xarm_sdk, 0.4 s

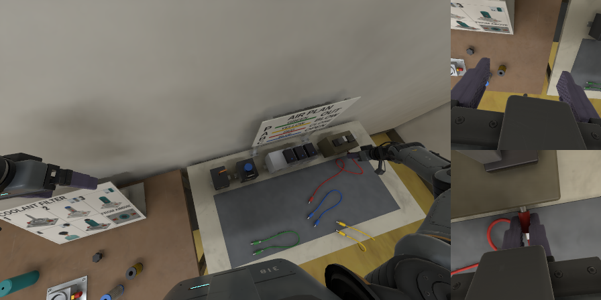R 355 -762 55, 28 2 -96, 9 -100 1, 14. L 331 348 490, 0 0 -100, 0 -100 0, 94. Base. Head -11 69. Camera 215 -11 857, 36 -7 -93, -19 -98 0
right.set_servo_cartesian([355.4, -762.2, 55.1, 179.7, -16.0, 5.5])
right.set_gripper_position(122)
left.set_servo_cartesian([330.6, 347.9, 489.8, 180.0, 0.0, 0.0])
left.set_gripper_position(850)
base.move(0.0, 0.0, 0.0)
head.move(-10.8, 68.8)

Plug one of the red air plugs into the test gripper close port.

right.set_servo_cartesian([366.0, -761.8, 54.8, 179.7, -16.0, 5.5])
right.set_gripper_position(4)
left.set_servo_cartesian([330.4, 348.2, 490.0, 180.0, 0.0, 0.0])
base.move(0.1, 0.1, 0.0)
